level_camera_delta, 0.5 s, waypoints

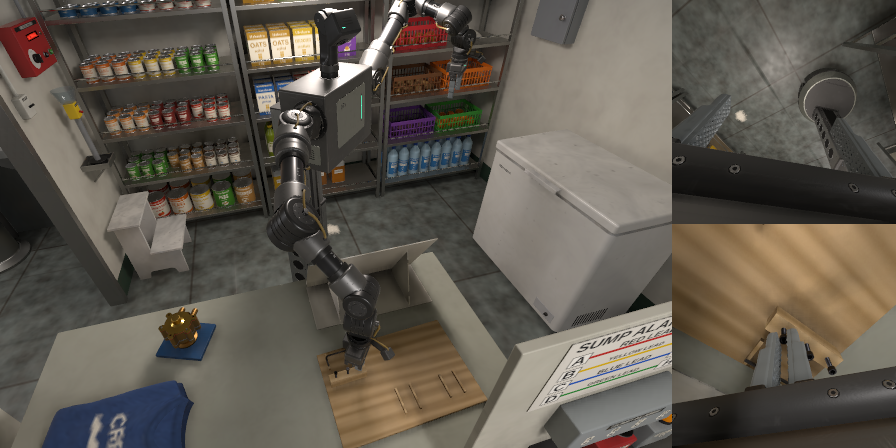R 34 951 536, 0 100 0, -40 0 -92, 9. L 495 541 1561, 0 100 0, -48 0 -88, 110. Base. Camera 1023, -2 63 78, 100 4 0

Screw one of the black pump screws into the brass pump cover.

R507425495500494500491 B500500500
